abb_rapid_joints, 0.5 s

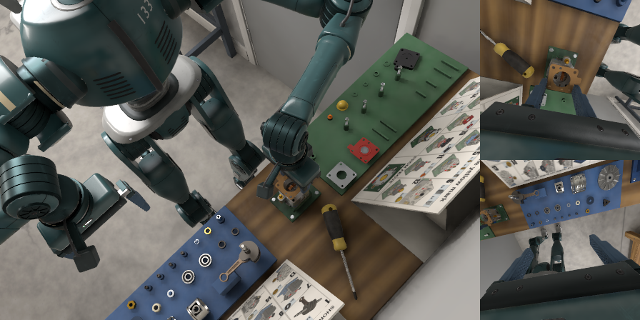R joints 95 57 -65 121 -71 113 -111, 348 -230 298, 0 0 -100, 0 -100 0, 110. L joints 74 28 -80 101 -103 96 -18, 437 82 97, 0 1 -100, -100 -1 0, 49. Torso joints 480. Base. Camera 692 -94 888, -42 14 -89, 66 72 -20
T_ROB_R: MoveAbsJ [95.4,56.6,-64.7,121.3,-70.8,113.4,-110.6], vmax, fine, tool0;
T_ROB_R: g_MoveTo 110.0;
T_ROB_L: MoveAbsJ [74.4,28.1,-79.8,101.2,-102.8,95.6,-18.4], vmax, fine, tool0;
T_ROB_L: g_MoveTo 48.7;
Set_torso [479.6];
Set_base [0.0,0.0,0.0];

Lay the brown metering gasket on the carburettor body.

T_ROB_L: MoveAbsJ [73.9,28.1,-80.1,100.6,-103.6,94.7,-19.0], vmax, fine, tool0;
T_ROB_L: g_MoveTo 38.9;
Set_base [-0.1,0.1,0.0];
